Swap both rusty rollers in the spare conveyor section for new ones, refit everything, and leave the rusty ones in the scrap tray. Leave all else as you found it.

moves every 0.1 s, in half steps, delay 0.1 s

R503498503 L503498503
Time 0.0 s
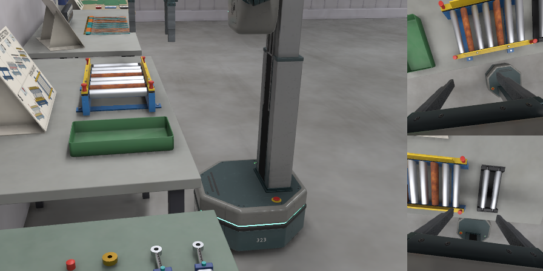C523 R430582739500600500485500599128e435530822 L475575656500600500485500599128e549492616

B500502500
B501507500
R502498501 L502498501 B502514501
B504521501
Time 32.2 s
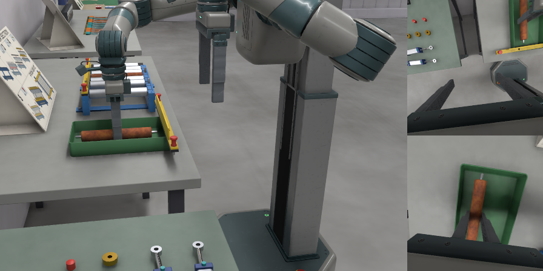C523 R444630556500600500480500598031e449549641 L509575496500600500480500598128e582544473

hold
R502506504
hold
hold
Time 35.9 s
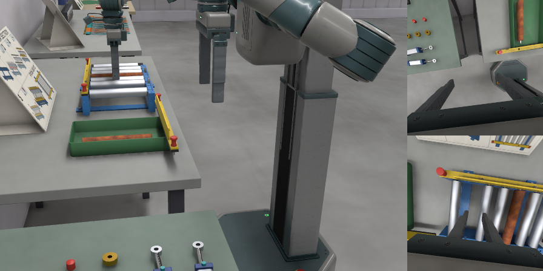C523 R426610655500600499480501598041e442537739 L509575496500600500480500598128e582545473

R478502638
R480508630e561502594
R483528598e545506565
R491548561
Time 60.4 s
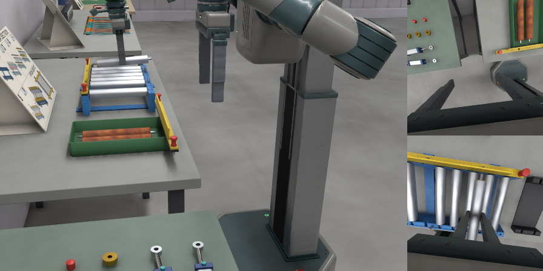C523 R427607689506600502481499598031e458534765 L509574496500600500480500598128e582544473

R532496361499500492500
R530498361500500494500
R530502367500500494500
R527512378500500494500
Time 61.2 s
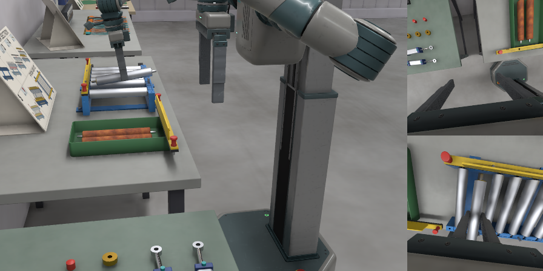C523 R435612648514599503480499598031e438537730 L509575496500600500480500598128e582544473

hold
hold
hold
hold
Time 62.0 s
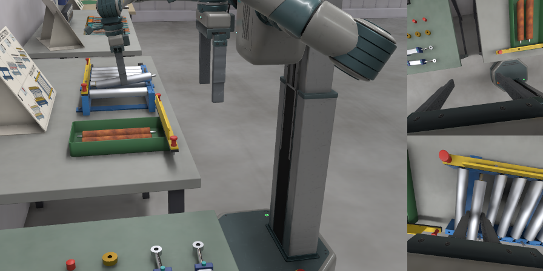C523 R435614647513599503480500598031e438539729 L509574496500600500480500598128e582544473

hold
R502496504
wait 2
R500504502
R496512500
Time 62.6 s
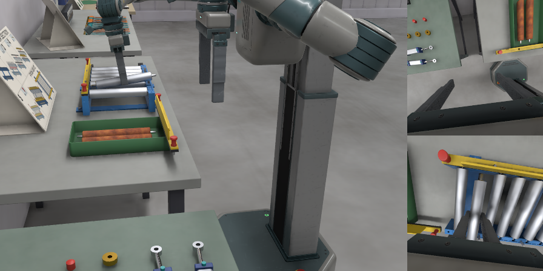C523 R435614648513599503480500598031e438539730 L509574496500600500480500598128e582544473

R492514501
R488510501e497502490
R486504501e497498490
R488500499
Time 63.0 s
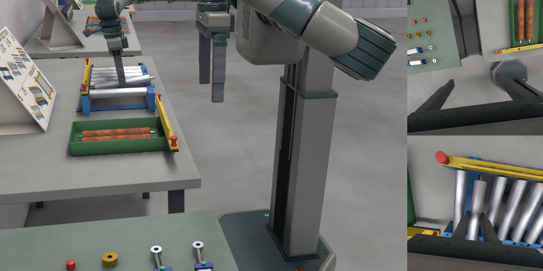C523 R433617647514599503480500598031e438540729 L509574496500600500480500598128e582544473

R492498501
hold
hold
hold
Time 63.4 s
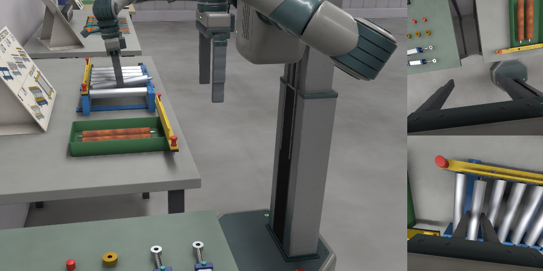C523 R431617647513599503480500598031e438540729 L509575496500600500480500598128e582544473

R494498500
R486500499
R486508497499500508500
R490516499497500518500
R496522500496500522500
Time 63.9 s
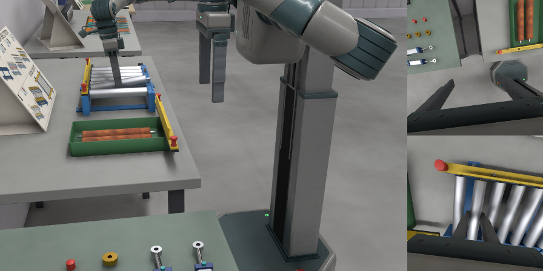C523 R429617647513599503480500598031e438540728 L509575496500600500480500598128e582544473

R500520502496500520500
R500514502497500512500
hold
hold
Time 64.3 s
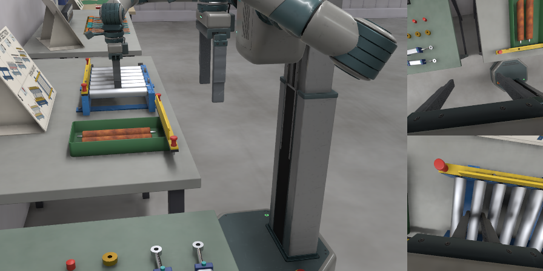C523 R429622647500600500480500598031e438542730 L509574496500600500480500598128e582544473

hold
hold
R502500502498500500510
hold
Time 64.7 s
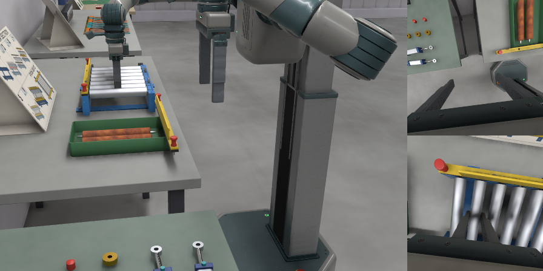C523 R429622647500600500480500598034e438542730 L509575496500600500480500598128e582544473

hold
hold
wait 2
R502472502
R506444498500502500500
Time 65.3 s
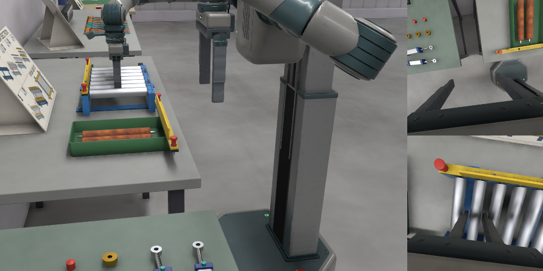C523 R429622647500600500480500598041e439542730 L509575496500600500480500598128e582544473

R518416477500514500500
R536410447500530500500e484448445
R559432409500552500500e475458410
R575462382500566500500e473470376
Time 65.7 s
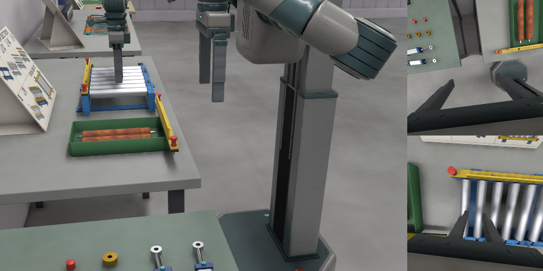C523 R432609641500600500490500600041e438536728 L509574496500600500480500598128e582544473

R584486367500576500500e475488355
R586494363500578500500
R586494363500580500500
R588494365498578500500
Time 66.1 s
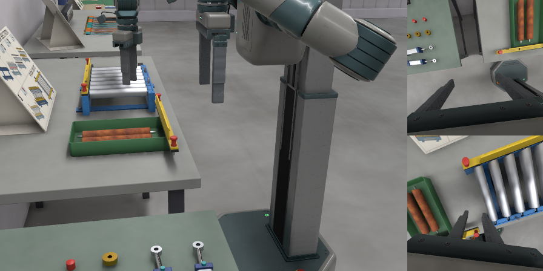C523 R445606619499600501533499594041e433532706 L509575496500600500480500598128e582544473

R590496365498578500500
R590494365498578500500
R588494363498580500500
R586494363498580500500
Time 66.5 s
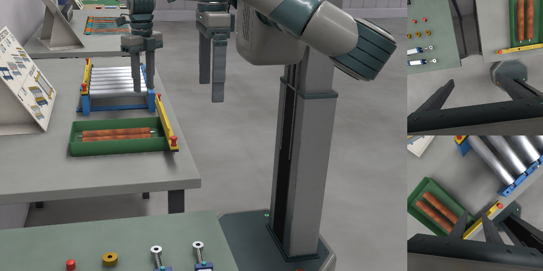C523 R460605596500600501572499570041e434532679 L509574496500600500480500598128e582544473

R584496365496578500500
R581498376496572500500
R563510403496556500500
R543520437498538500500
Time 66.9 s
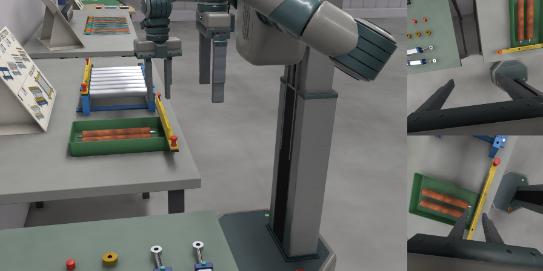C523 R474605573500600501595500532041e441532654 L509575496500600500480500598128e582544473

R520520470
R507512491498508500500
hold
hold
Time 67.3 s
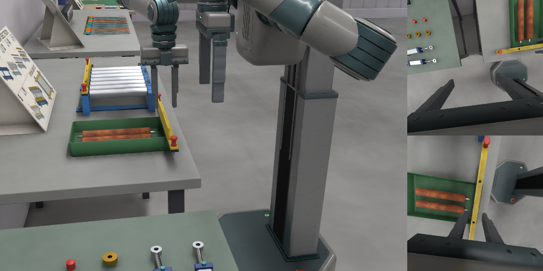C523 R478608567500600501598500520041e445534645 L509574496500600500480500598128e582544473

R502498502
hold
hold
R502524504
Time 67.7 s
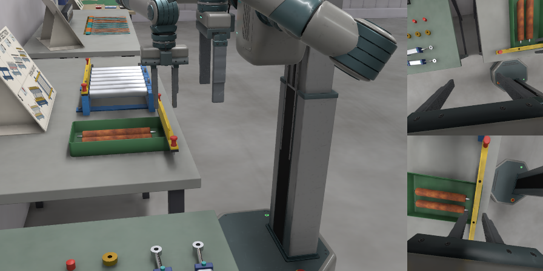C523 R478608567500600500598500520041e445534645 L509575496500600500480500598128e582544473

R504548504
R504568504
R502566502
R502556504
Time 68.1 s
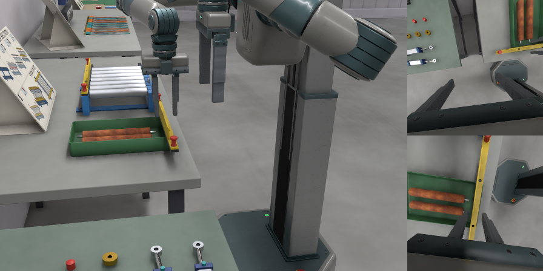C523 R478616567500600500598500520041e445538645 L509574496500600500480500598128e582544473

R502542502
R502524504
R502510502
hold
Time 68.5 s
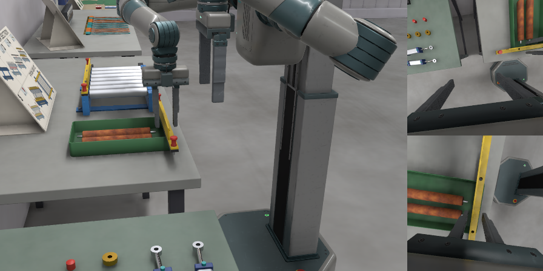C523 R478623567500600500598500520041e446543645 L509574496500600500480500598128e582544473

R502498502500500500460
hold
hold
hold
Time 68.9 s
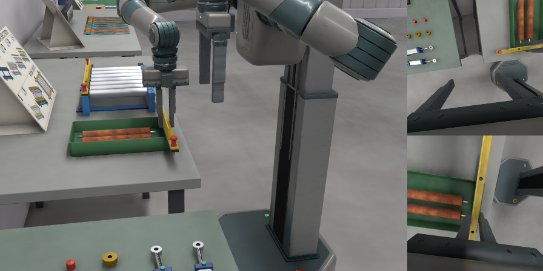C523 R478624567500600500598500520021e446543645 L509575496500600500480500598128e582544473

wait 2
R502480502
R502460502
R500430502
R499410508
R495406535
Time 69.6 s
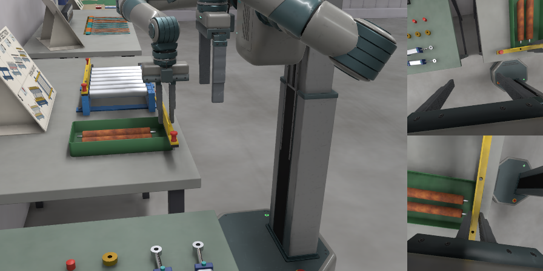C523 R478619567500600500598500520021e445540645 L509575496500600500480500598128e582544473

R487416565
R478446602
R471472624
R466490637
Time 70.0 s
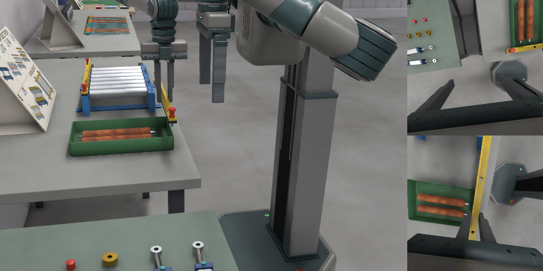C523 R476605575500600500598500520021e442532653 L509575496500600500480500598128e582544473

R466496641502500500500
R466498641e470492633
R469498643e478494634
R469498643e484490642
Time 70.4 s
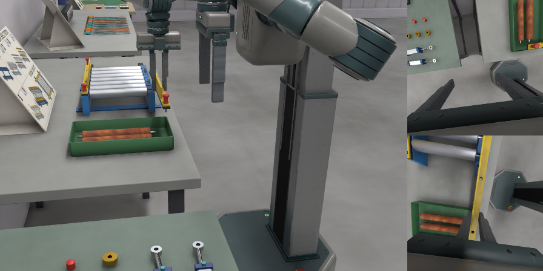C523 R470604598500600499598500520021e435531676 L509574496500600500480500598128e582544473

R469500643
R467498643
R467498643
R467498643
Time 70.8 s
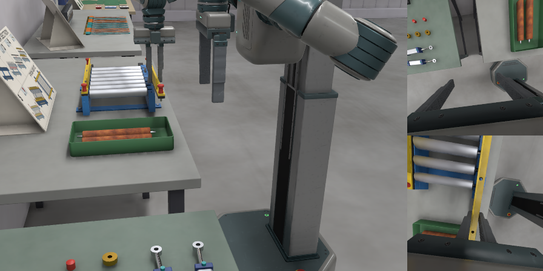C523 R465604621500600499598500520021e433530700 L509575496500600500480500598128e582544473

R468498641
R468498641e541498651
R468498641e552498653
R466498641e561498650
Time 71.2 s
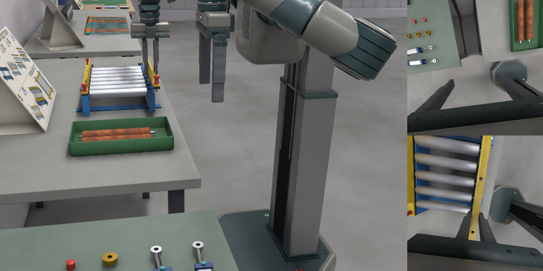C523 R458604648500600499598500521021e440530734 L509575496500600500480500598128e582544473

R468500635e569504639 Le496494500
R476512606e558510608
R487526571
R495522535
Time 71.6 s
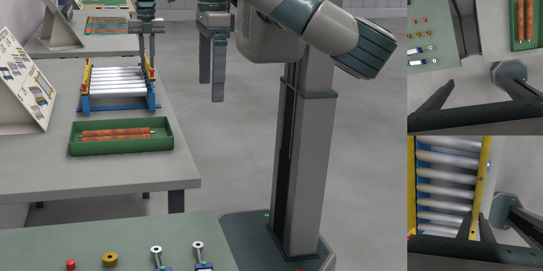C523 R453605667500600499598500520021e449531752 L509575496500600500480500598128e582544473

hold
R500502504
hold
hold
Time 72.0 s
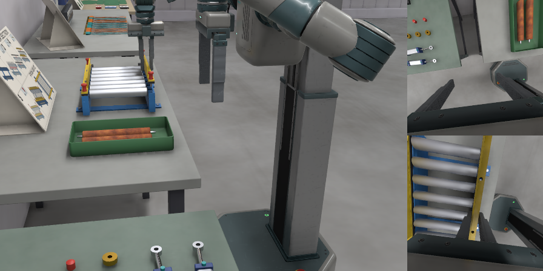C523 R452608671500600500598500520021e451533756 L509574496500600500480500598128e582545473

hold
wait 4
R502504504
R500512504500502502500
R500518506
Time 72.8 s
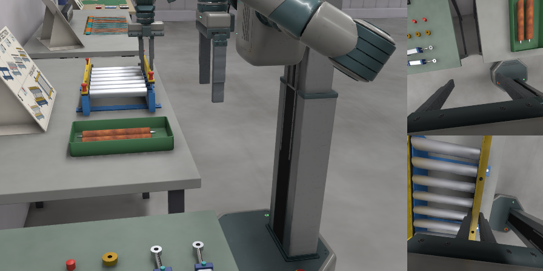C523 R452609671500600500598500520021e451534756 L509574496500600500480500598128e582545473

R502522504
R502522504
R502522502
R500524504
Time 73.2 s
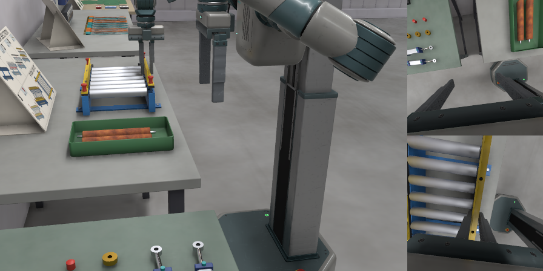C523 R452612671499600500598501519021e451536756 L509574496500600500480500598128e582545473

R500522502
hold
R502506504
hold
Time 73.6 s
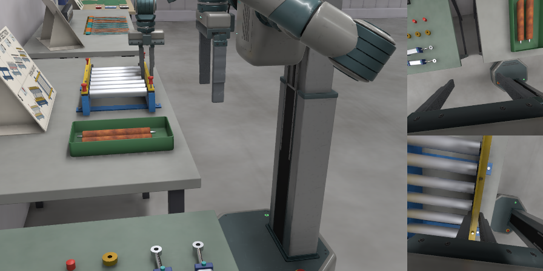C523 R452616671500600500598500519021e451538756 L509574496500600500480500598128e582545473

hold
R502502504500500500520
hold
hold
hold
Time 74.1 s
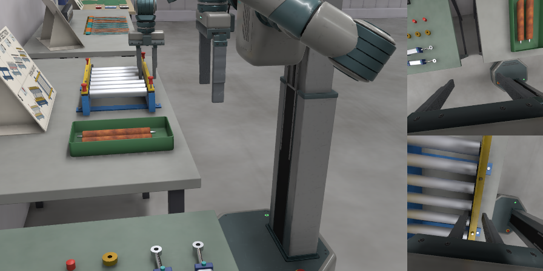C523 R452616672500600500598500519041e451539756 L509575496500600500480500598128e582545473

hold
hold
R502478500
R504456494500500500519
R507446463
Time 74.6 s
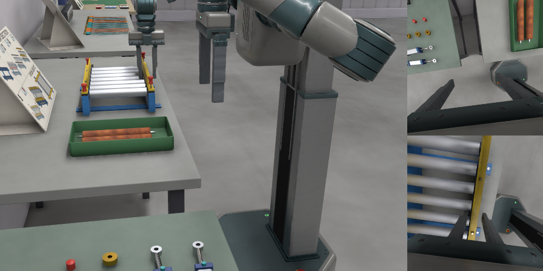C523 R452615672500600500598500519041e451538756 L509574496500600500480500598128e582545473

R515454431e456468425
R523472400e440480390
R524486386e438484372
R527494382
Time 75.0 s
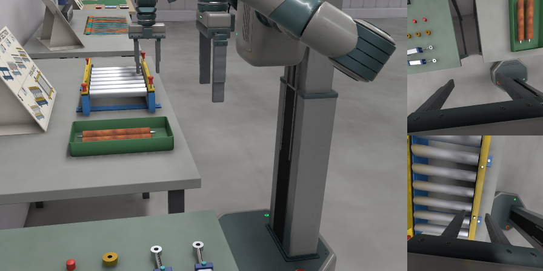C523 R455608660499600500598500519060e445533746 L509574496500600500480500598128e581545473

R526498386
R525498400
R520500414
R517500433
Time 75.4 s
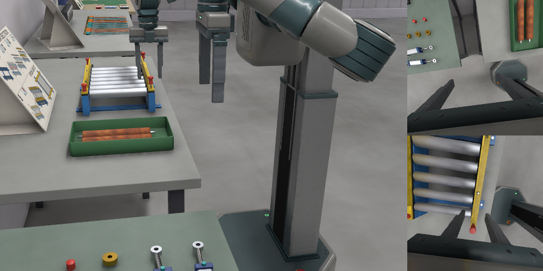C523 R458608641500600501598500519060e437533724 L509575496500600500480500598128e581545473

R514500447
R510500467
hold
hold
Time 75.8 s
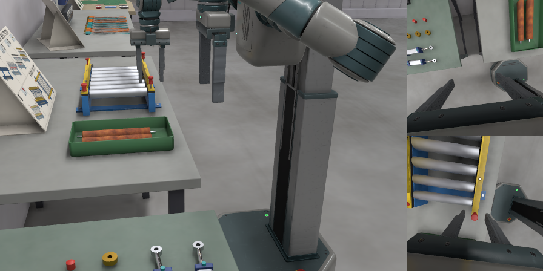C523 R460608632500600501598500519060e434533712 L509575496500600500480500598128e581545473

hold
hold
hold
R500498502500498500460
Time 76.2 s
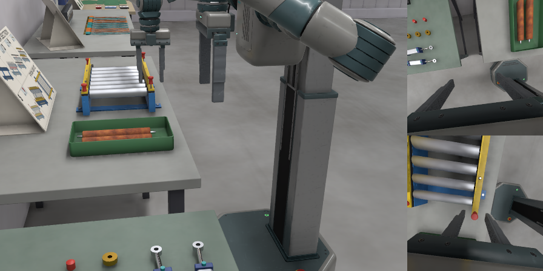C523 R460608632500600500598500519060e434533712 L509574496500600500480500598128e581545473

R500498502500498500460
R500498502500500500460
R502498502500500500476
hold
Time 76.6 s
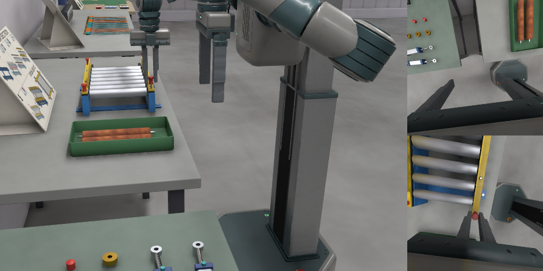C523 R460608632500600500598500520019e434533712 L509575496500600500480500598128e582545473

hold
R502500502
R502502500
R502508500
R502516500e500506494
R502522500
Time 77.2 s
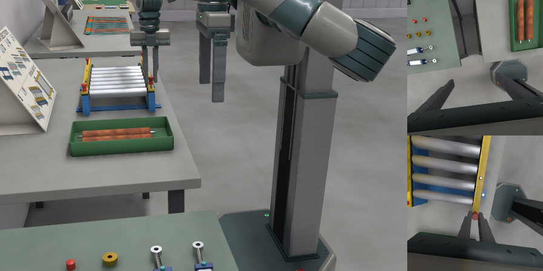C523 R460609631500600501598500520018e434534711 L509574496500600500480500598128e581545473

R502526500
R502528502
R502528502
R500522502
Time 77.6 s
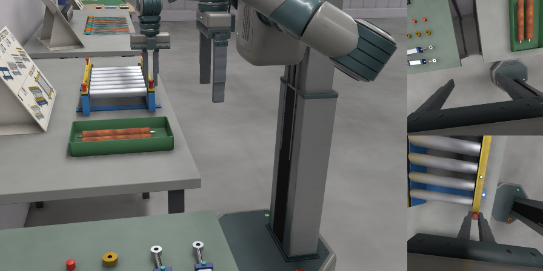C523 R460612631499600500598501520018e434535711 L510575496500600500480500598128e582545473

hold
hold
hold
hold
R502514502500500500523
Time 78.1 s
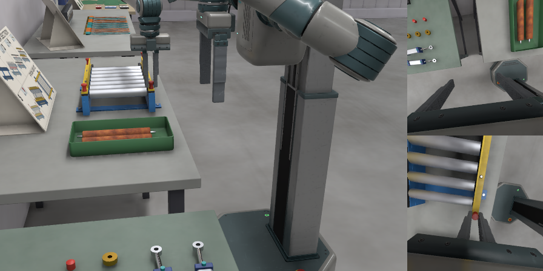C523 R460612631500600500598500520018e434536711 L510575496500600500480500598128e581545473

hold
hold
hold
hold
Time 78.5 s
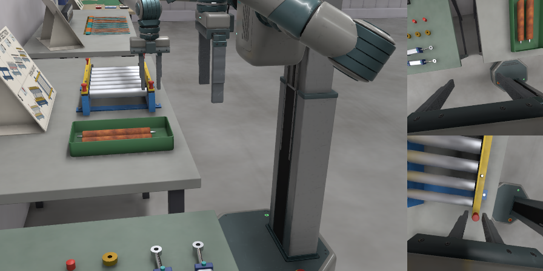C523 R460614631500600501598500520041e434537711 L509575496500600500480500598128e581545473

R502498504
hold
hold
hold
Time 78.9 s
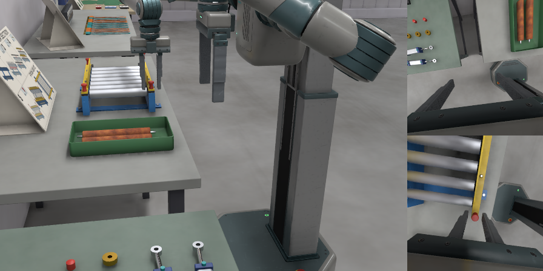C523 R460614631500600500598500520041e434537711 L509574496500600500480500598128e582545473

hold
R501476512
R496456526498500500519
R489454563
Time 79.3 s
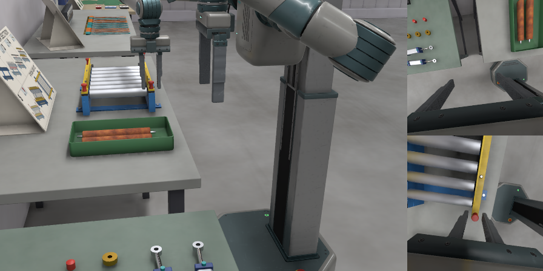C523 R460613632500600501598500520042e434537711 L509575496500600500480500598128e582545473

R481472600
R477488626
R474496636e551496643
R474498636e561494644
